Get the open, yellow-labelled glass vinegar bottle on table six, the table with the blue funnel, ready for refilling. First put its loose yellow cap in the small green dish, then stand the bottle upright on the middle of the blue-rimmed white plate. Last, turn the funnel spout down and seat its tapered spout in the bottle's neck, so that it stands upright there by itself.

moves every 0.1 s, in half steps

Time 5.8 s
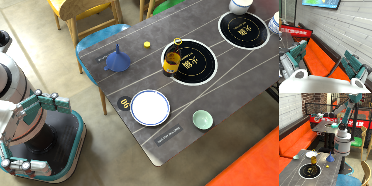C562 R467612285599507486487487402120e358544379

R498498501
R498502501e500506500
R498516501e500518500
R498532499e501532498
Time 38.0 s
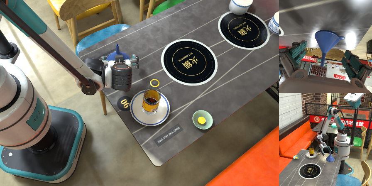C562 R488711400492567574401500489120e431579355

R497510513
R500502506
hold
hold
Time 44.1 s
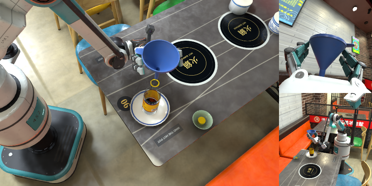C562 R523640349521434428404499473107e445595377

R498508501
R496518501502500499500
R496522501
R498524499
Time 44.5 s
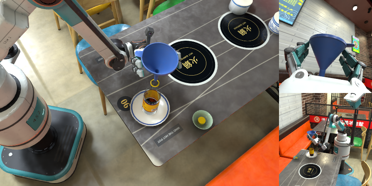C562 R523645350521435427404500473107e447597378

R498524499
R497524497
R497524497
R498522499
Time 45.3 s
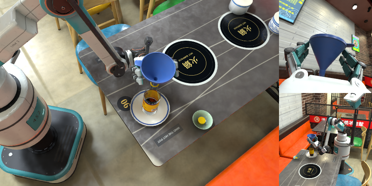C562 R523656350521434427404500473107e453606380

R498510499
R498506499
R498502499
hold
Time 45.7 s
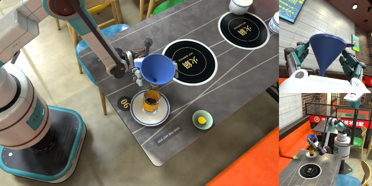C562 R523658350520435427404500473107e455608380

hold
R498498499500500500514
hold
hold
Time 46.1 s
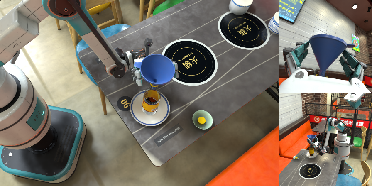C562 R523658350521434427404500473116e455608380

hold
hold
R495502505
R493508514
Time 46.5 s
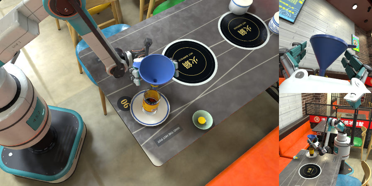C562 R523659351521435427404500473120e455608381

R490512532
R485514547
R481508561
R477500570
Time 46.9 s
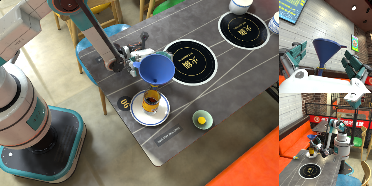C562 R519662363521435427404499473120e454611388

R477496572
R479498570
R483498552
R488496534
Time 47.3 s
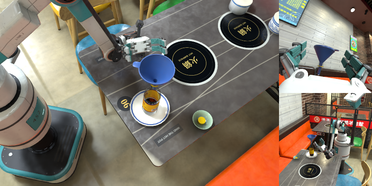C562 R515662377521435427404499473120e451611396

R492496517
R496498507
R497498503
hold
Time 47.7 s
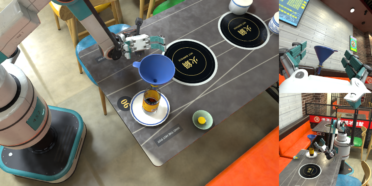C562 R515662379521435427404499473120e450612398

hold
hold
hold
hold
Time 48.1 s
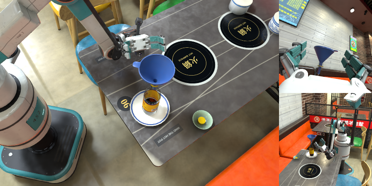C562 R515662379521435427404500473120e450612398

hold
hold
hold
hold
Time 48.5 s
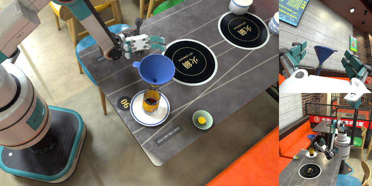C562 R515662379521435427404500473120e450612398

done
